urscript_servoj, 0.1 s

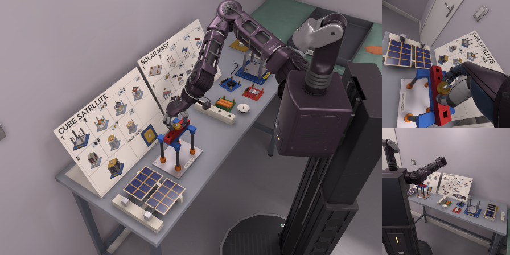R joints 116 47 -130 129 51 -50 80, 452 -114 186, -1 -1 -100, 95 32 -2, 31, tips 13 17 104, 20 61 105, 5 61 105, -8 34 52, -18 34 47. Torso joints 736. Base. Camera 347 788 1099, 4 -70 -71, -100 -6 0
servoj([2.0312, 0.8162, -2.2668, 2.2598, 0.8968, -0.8779, 1.3950])
rq_move(157)
set_thumb([0.013, 0.017, 0.104])
set_index([0.020, 0.061, 0.105])
set_middle([0.005, 0.061, 0.105])
set_ring([-0.008, 0.034, 0.052])
set_little([-0.018, 0.034, 0.047])
set_torso([0.736])
set_base([0.000, 0.000, 0.0000])

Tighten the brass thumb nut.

servoj([2.1031, 0.8519, -2.3789, 2.1582, 1.1659, -0.5195, 0.7697])
rq_move(183)
set_thumb([0.013, 0.022, 0.104])
set_index([0.020, 0.057, 0.105])
set_middle([0.005, 0.057, 0.105])
set_ring([-0.008, 0.034, 0.055])
set_little([-0.017, 0.032, 0.050])
set_base([0.000, 0.000, -0.0004])
